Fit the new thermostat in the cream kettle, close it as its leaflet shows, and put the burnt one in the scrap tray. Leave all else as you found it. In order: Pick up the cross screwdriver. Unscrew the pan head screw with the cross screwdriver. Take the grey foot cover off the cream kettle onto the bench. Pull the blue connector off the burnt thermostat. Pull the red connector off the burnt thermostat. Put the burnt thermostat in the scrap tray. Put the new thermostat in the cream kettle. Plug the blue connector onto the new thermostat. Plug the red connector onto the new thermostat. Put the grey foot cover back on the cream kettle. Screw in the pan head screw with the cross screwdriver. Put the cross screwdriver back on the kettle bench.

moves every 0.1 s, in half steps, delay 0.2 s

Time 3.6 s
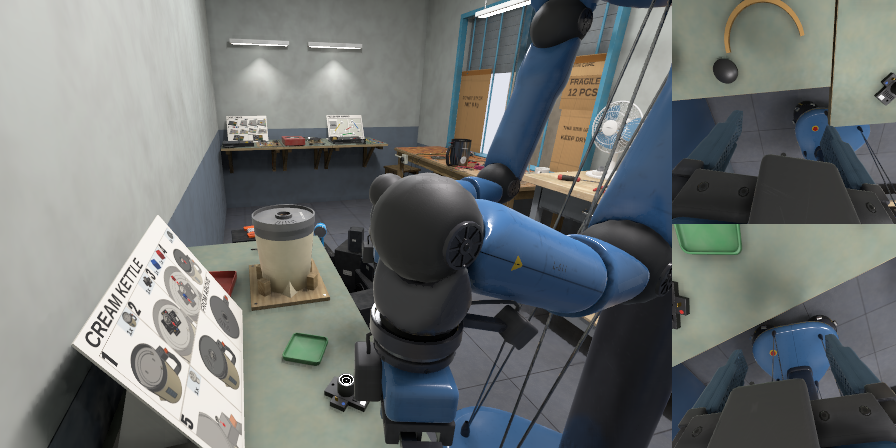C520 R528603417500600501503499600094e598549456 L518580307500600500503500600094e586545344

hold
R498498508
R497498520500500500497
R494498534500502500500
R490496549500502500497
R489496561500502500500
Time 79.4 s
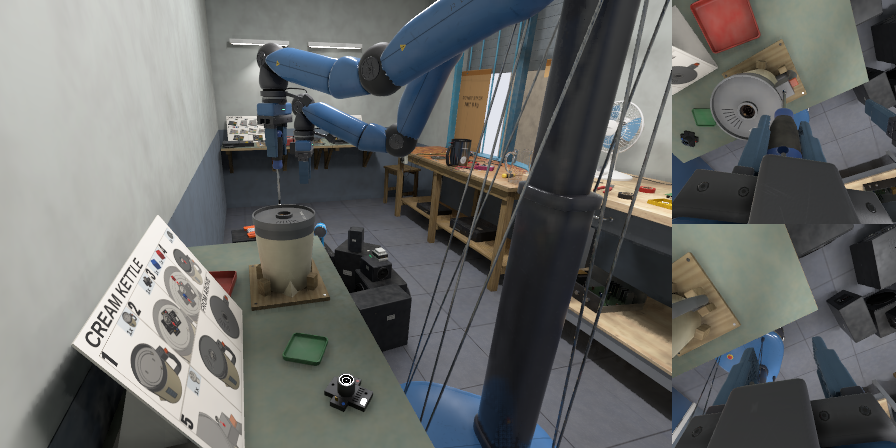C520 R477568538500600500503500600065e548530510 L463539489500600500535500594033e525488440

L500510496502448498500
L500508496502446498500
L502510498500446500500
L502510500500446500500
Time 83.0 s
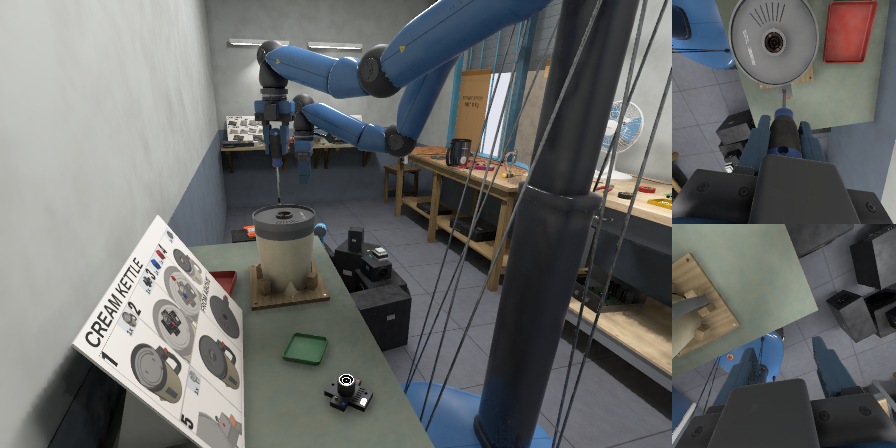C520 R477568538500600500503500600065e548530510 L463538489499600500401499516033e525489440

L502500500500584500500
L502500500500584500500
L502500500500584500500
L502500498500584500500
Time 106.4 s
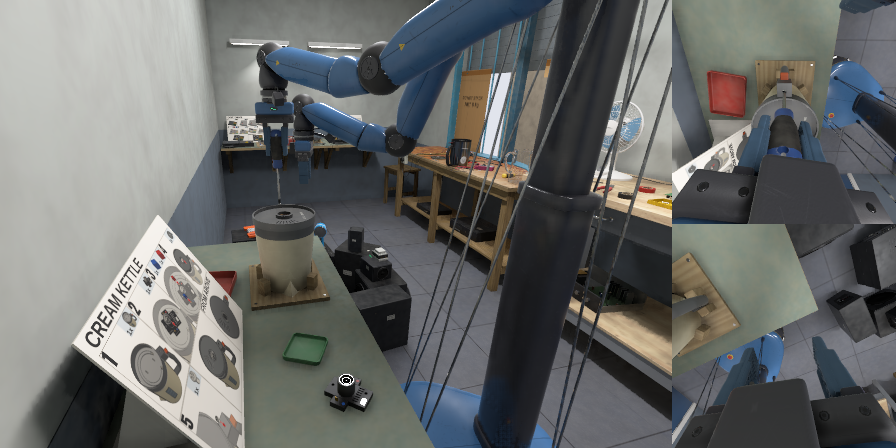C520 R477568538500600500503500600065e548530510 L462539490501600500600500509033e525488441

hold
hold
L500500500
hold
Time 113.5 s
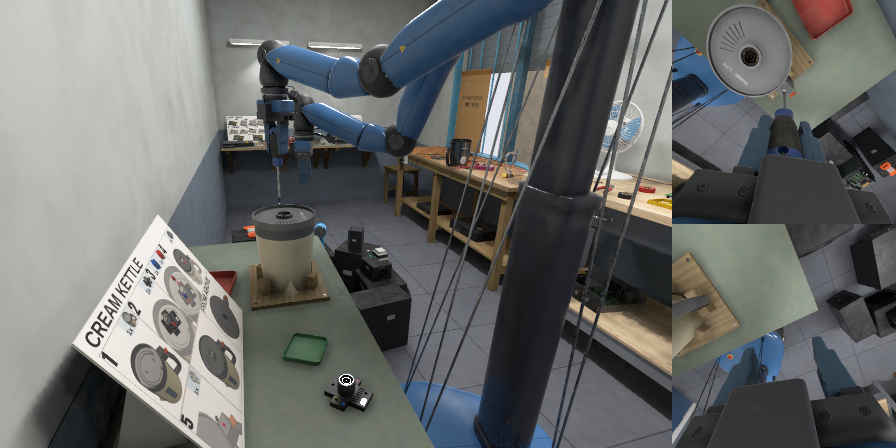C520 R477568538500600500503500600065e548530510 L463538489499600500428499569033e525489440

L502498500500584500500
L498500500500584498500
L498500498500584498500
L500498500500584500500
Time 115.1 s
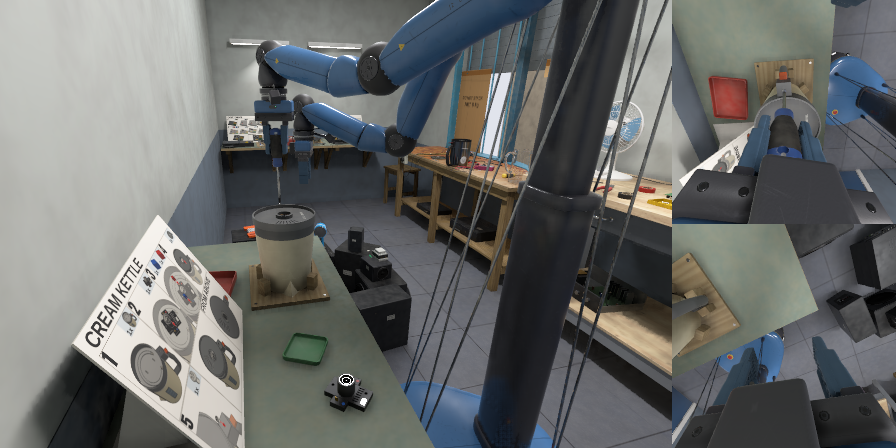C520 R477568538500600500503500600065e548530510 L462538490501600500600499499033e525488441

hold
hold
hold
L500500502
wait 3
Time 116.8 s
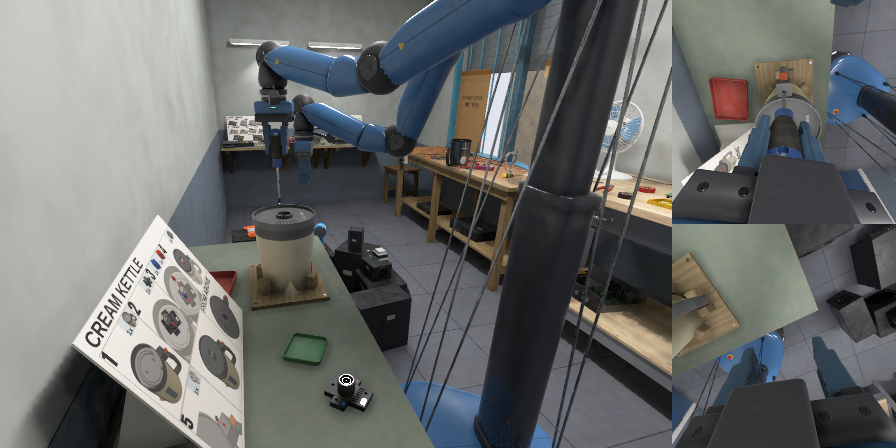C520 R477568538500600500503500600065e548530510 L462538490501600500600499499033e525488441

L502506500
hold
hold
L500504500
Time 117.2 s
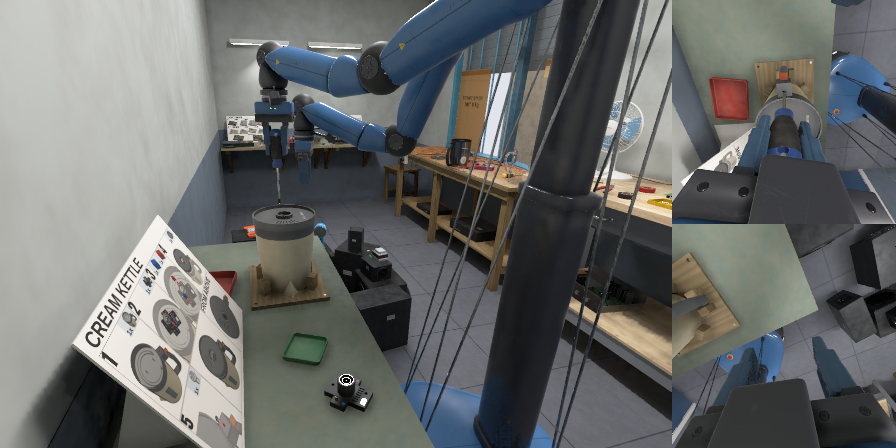C520 R477568538500600500502500600065e548530510 L462539490500600500600500499033e525488441

hold
hold
hold
L500506500
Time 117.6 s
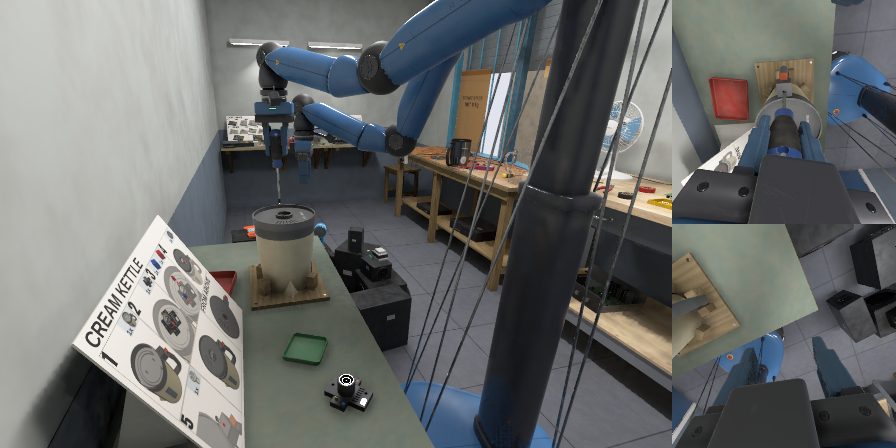C520 R477568538500600500503500600065e548530510 L462539490501600500600499499033e525488441

L500508500
hold
L502510500500488500500
L502510500500466500500
L502510500500452500500
L500510496502448498500
L500510496502446498500
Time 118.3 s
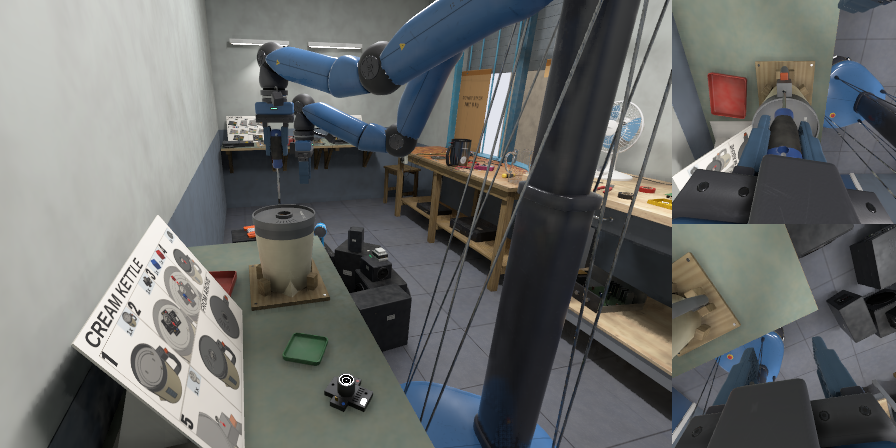C520 R477568538500600500503500600065e548530510 L462539490500600500599500511033e525488441

L500510498500446498500
L502510502498446500500
L502510500500446500500
L502510500500448500500
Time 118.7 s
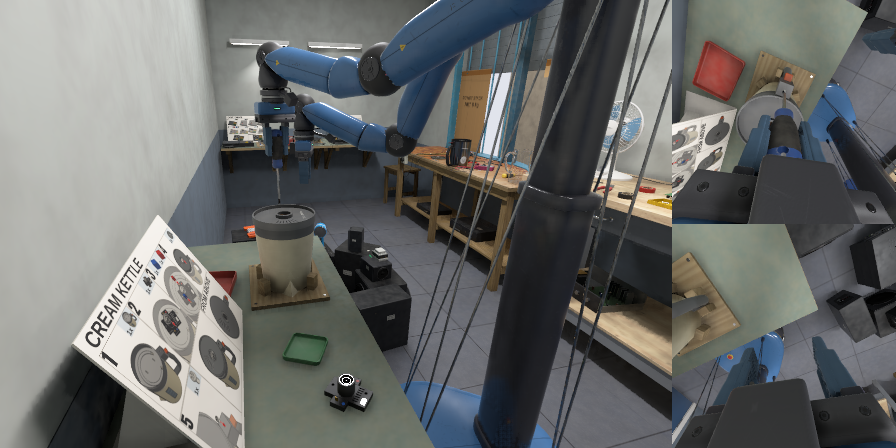C520 R477568538500600500503500600065e548530510 L462539489500600501588499548033e525488440

L500508498500448498500
L500510500500446498500
L500510500500446498500
L502510500500446500500
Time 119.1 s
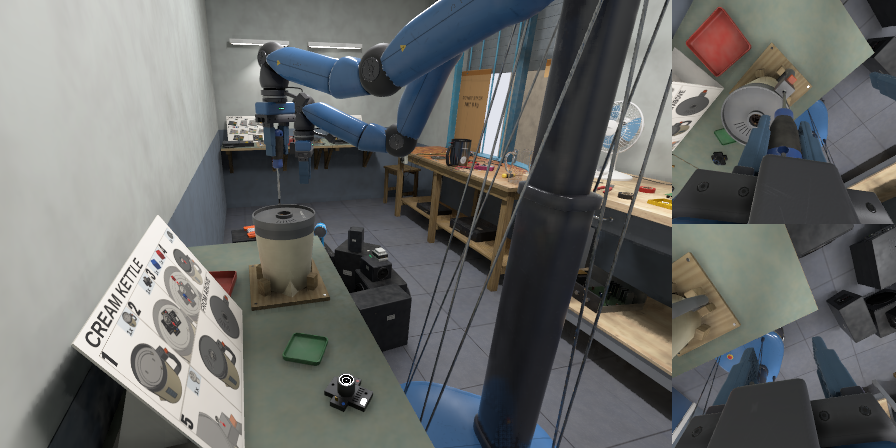C520 R477568538500600500503500600065e548530510 L462539489499600500562500578033e525489441

L502510500500446500500
L500510496502446498500
L500508496502446498500
L500510498500448498500
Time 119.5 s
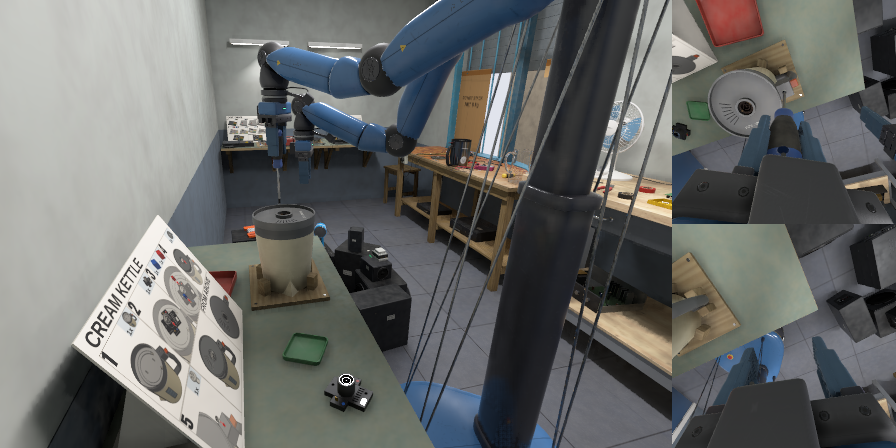C520 R477568538500600500503500600065e548530510 L463539489499600500526500597033e525489441

L502510500500448500500
L502510500500446500500
L498510500500446498500
L498510500500446498500
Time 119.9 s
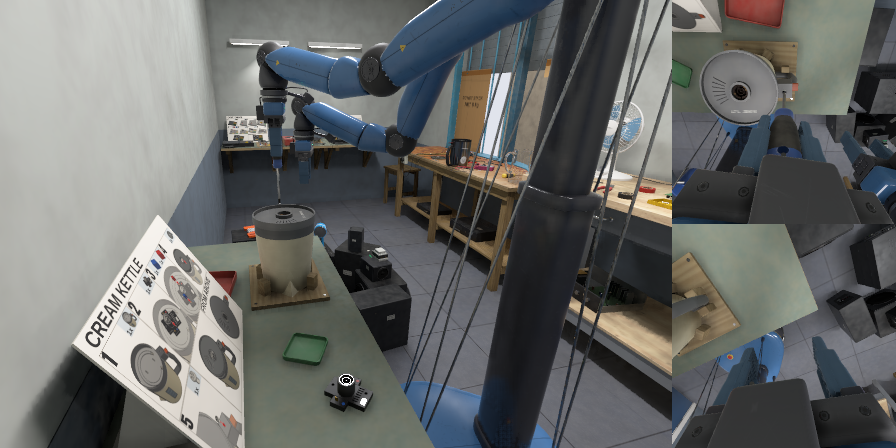C520 R477568538500600500503500600065e548530510 L463539489499600501487499599033e525489440

L502510498500446500500
L502510498500448500500
L502510498500448500500
L498510498500446498500
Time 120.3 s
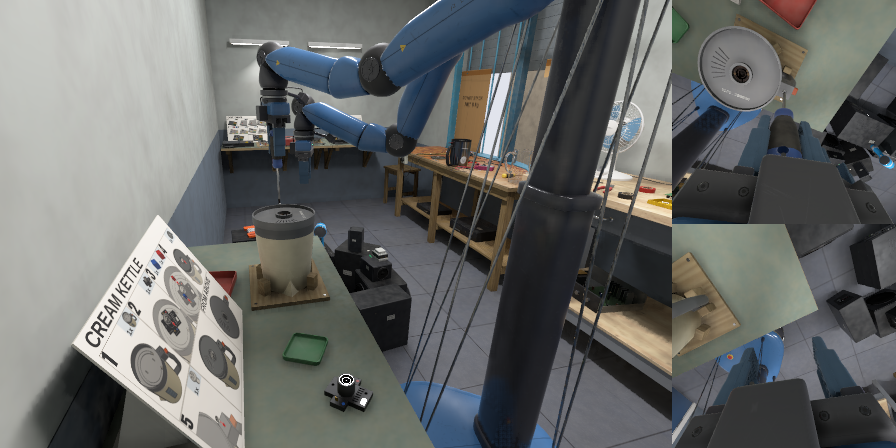C520 R477568538500600500503500600065e548530510 L463539489499600501448499586033e525489440

L498510498500446498500
L500510498500446500500
L500510502498446500500
L500510502498446500500
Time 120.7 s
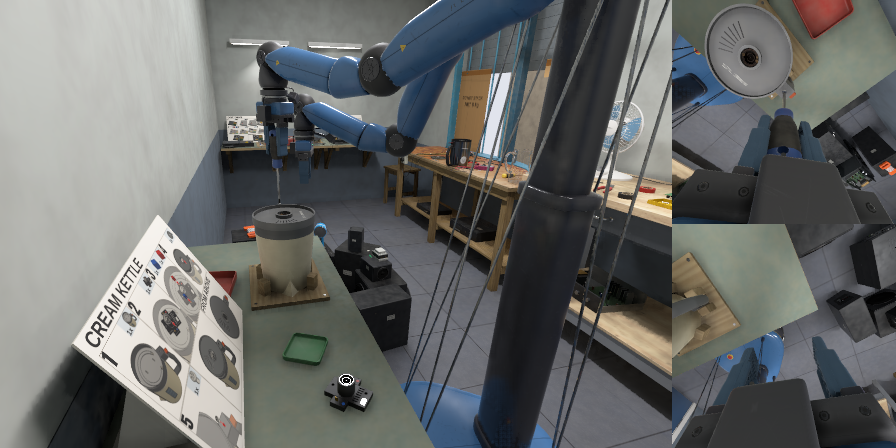C520 R477568538500600500503500600065e548530510 L463539489499600500419499559033e525489440

L500510498500446500500
L500510498500448500500
L500510498500448500500
L500504498500460500500
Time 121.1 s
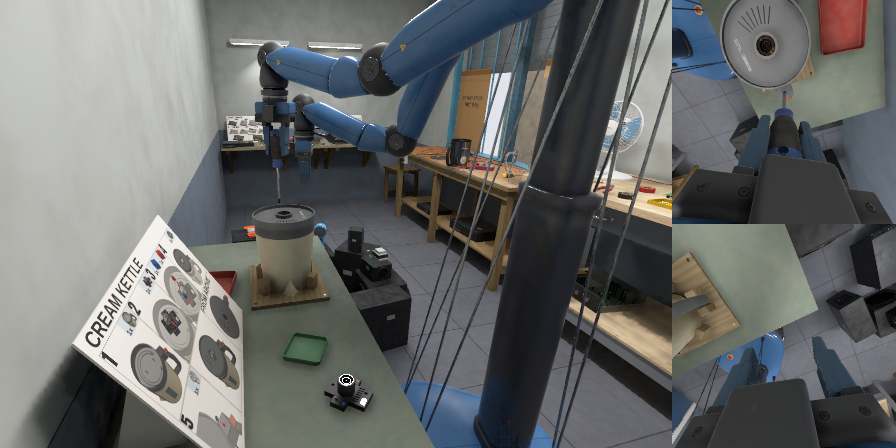C520 R477568538500600500503500600065e548530510 L463539490499600500403499523033e525489441

L500498498500484500500
L498498500500502500500
L498498502500508500500
L498496502500508500500
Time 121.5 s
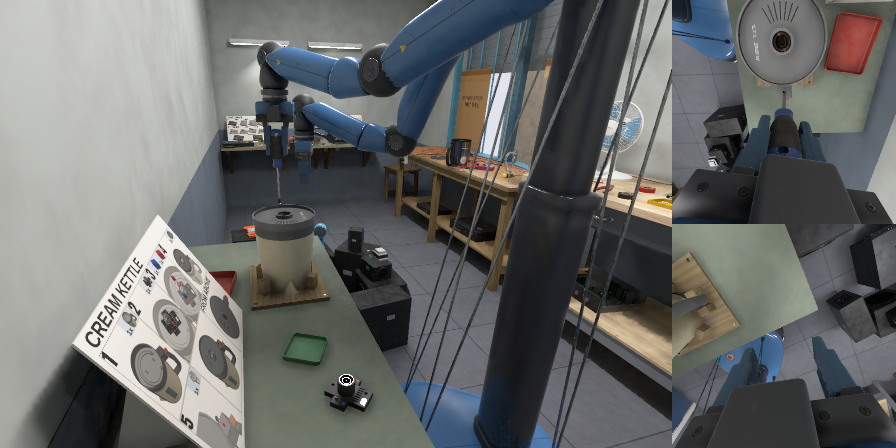C520 R477568538500600500503500600065e548530510 L464539489499600499400499496033e525489440

L502494498502504502500
L502494498
L502496498
hold
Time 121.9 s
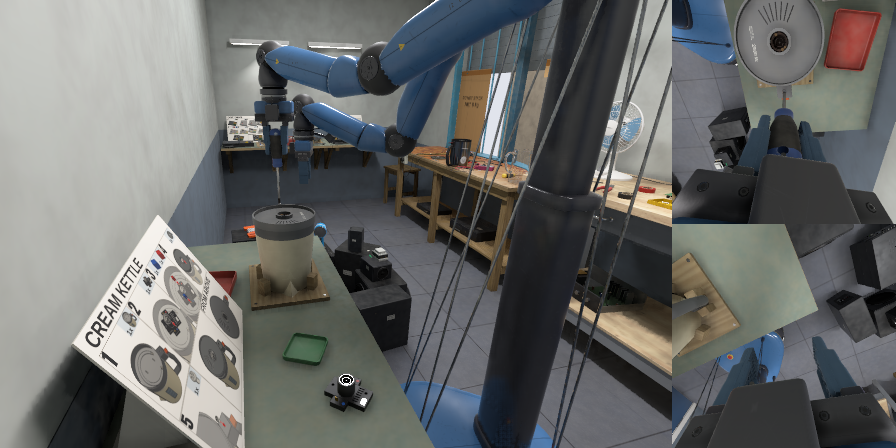C520 R477568538500600500503500600065e548530510 L463538490499600499400499501033e525489440

hold
hold
hold
hold
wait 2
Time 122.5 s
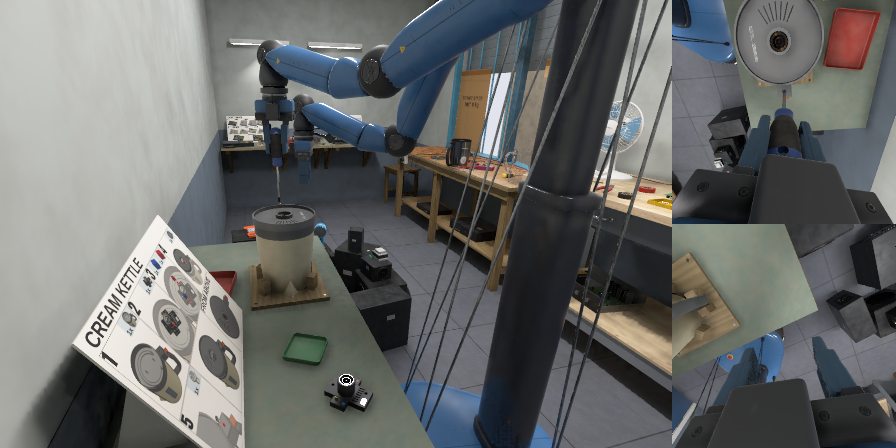C520 R477568538500600500503500600065e548530510 L464538489499600500400499501033e525489440

L500498500500520500500
L500498500500554500500
L502498500500576500500
L502500500500582500500
L502500500500584500500
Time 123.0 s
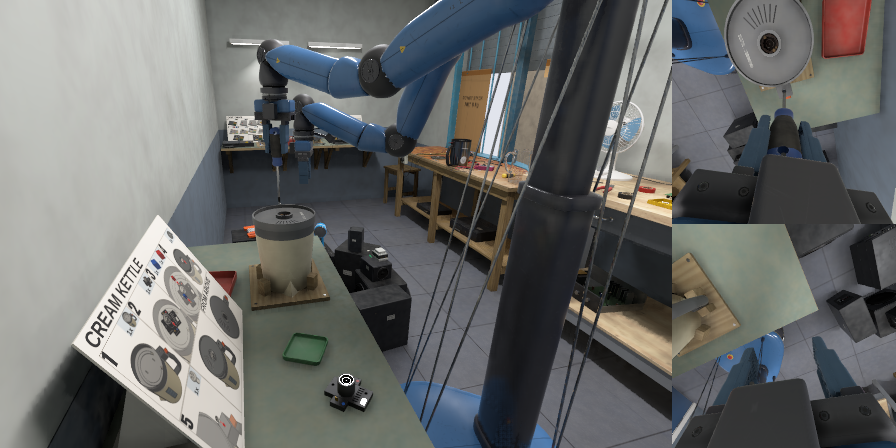C520 R477568538500600500503500600065e548530510 L463537489499600500402499520033e525489440

L502498500500584500500
L500498500500584500500
L500500500500584500500
L500500500500584500500
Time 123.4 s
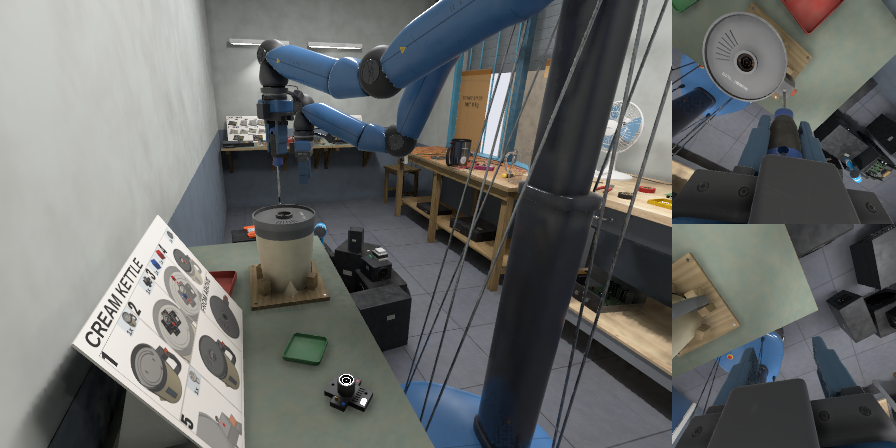C520 R477568538500600500503500600065e548530510 L463537489499600501439499579033e525490440

L500498500500584500500
L500498500500584500500
L500498500500584500500
L500498500500584500500
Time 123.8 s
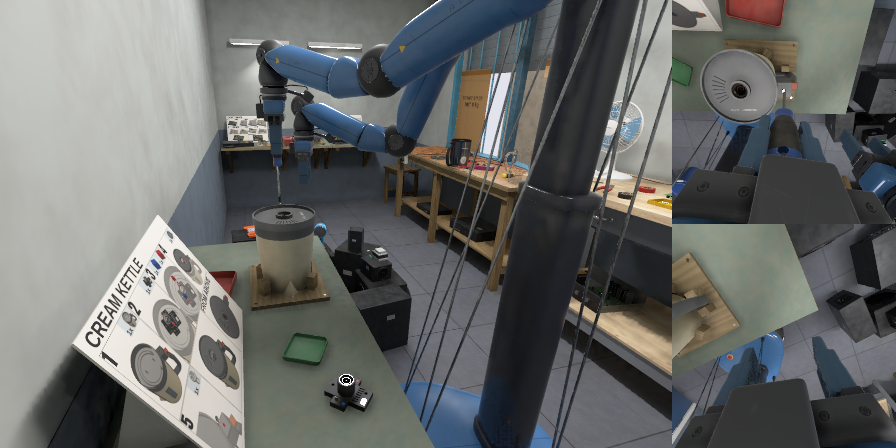C520 R477568538500600500503500600065e548530510 L463537489500600501499499600033e525489440

L500498500500584500500
L500498500500584500500
L500498500500584500500
L502500498500584500500
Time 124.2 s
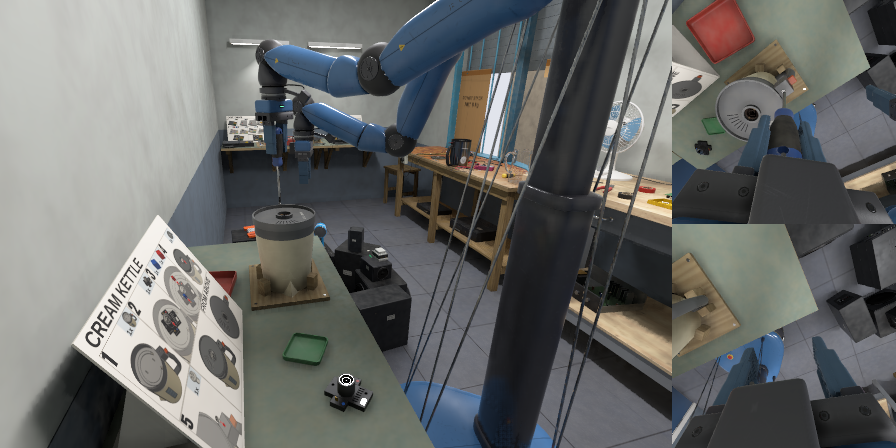C520 R477568538500600500503500600065e548530510 L462537489501600501559499581033e525488440

L502500498500584500500
L502500500500582500500
L500498500500584500500
L500498500500566500500
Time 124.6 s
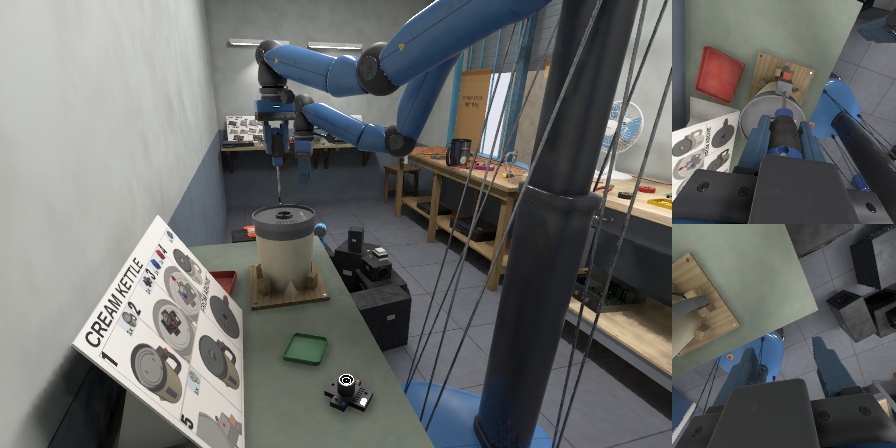C520 R477568538500600500503500600065e548530510 L462538489501600501596499529033e525488440

L500498500500530500500
hold
L504500500500500502500
hold
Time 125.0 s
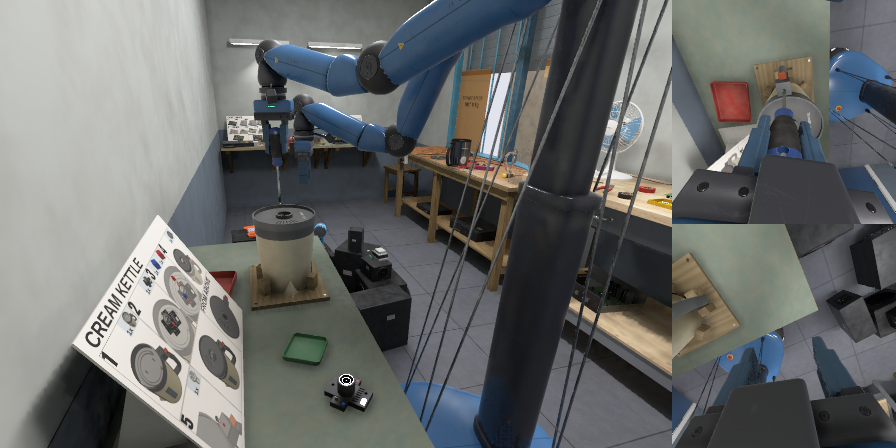C520 R477568538500600500503500600065e548530510 L462537490502600500600498492033e525488441

L502500500500500500500
hold
hold
hold
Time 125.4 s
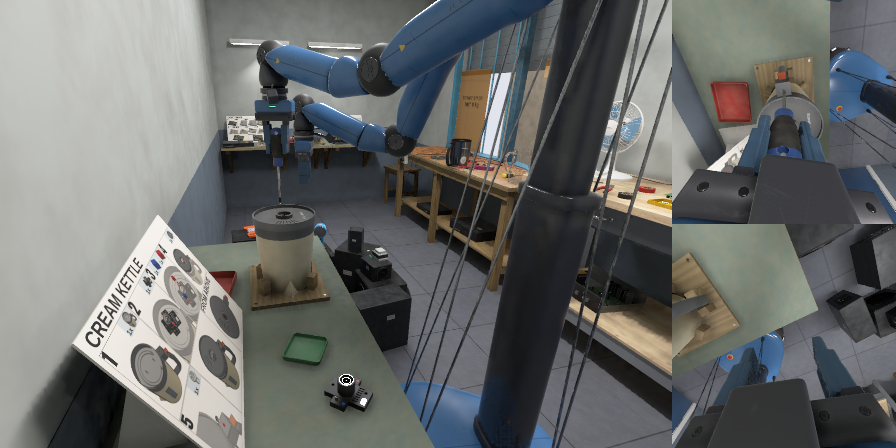C520 R477568538500600500503500600065e548530510 L462538490501600500600499492033e525489441

hold
L500502500
L500504500
L502504500
L502504500
L502506500
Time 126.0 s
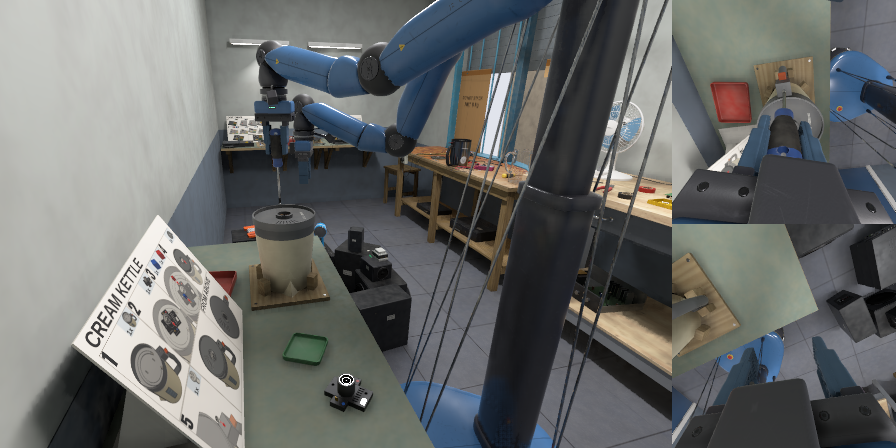C520 R477568538500600500503500600065e548530510 L462538490501600500600499492033e525488441

hold
hold
hold
L502504500
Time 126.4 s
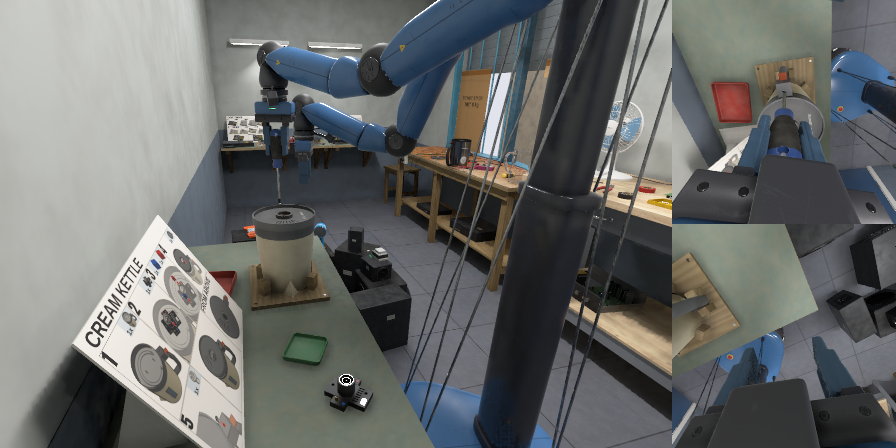C520 R477568538500600500503500600065e548530510 L462539490500600500600500492033e525489441

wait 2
L502506500
hold
L502508500
hold
L500510500500488498500
L500510500500468498500
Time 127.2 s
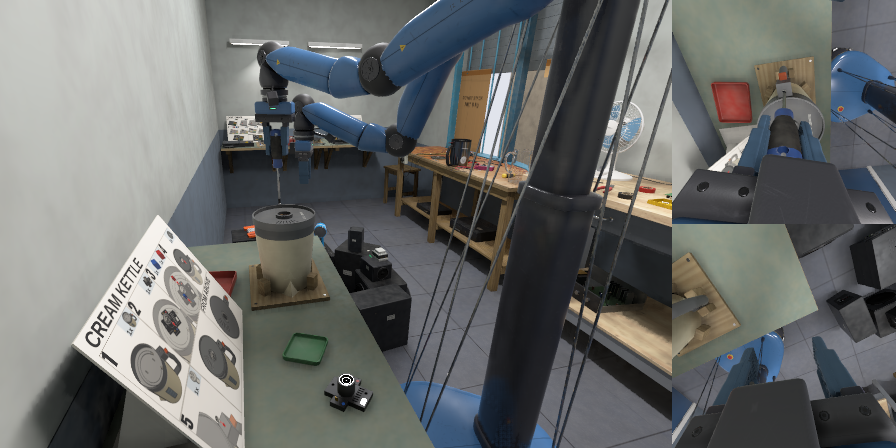C520 R477568538500600500503500600065e548530510 L462539490500600500600500492033e525489441

L500510500500452498500
L500510500500446498500
L500510498500446498500
L500510498500448498500
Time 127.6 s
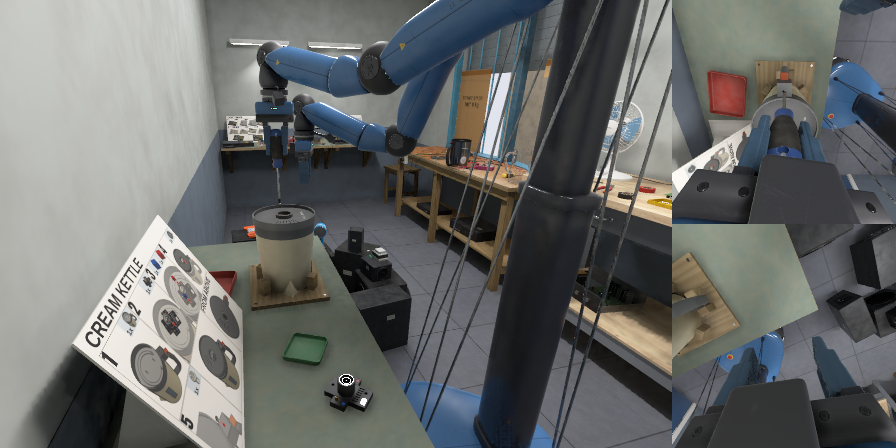C520 R477568538500600500503500600065e548530510 L462539490500600500599500513033e525488441

L504510500500448500500
L504510500500446500500
L500510496502446498500
L500510496502446498500
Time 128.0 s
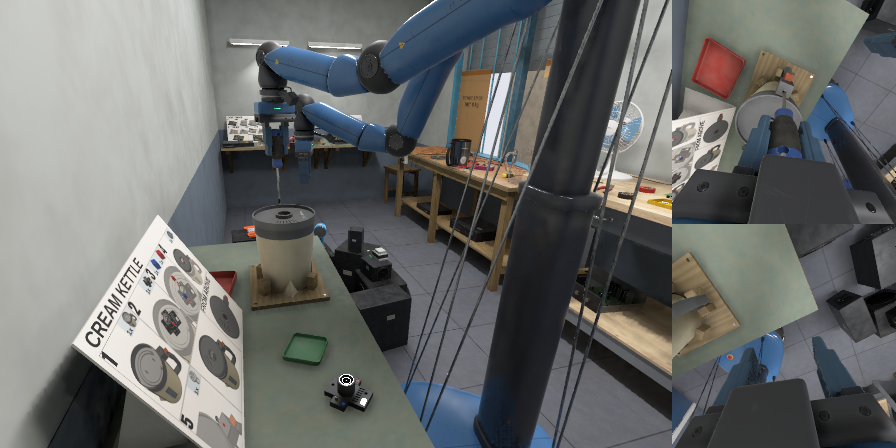C520 R477568538500600500503500600065e548530510 L462539490500600500586500551033e525488441

L500510500500446498500
L500510500500448498500
L504510500500448500500
L504510500500446500500
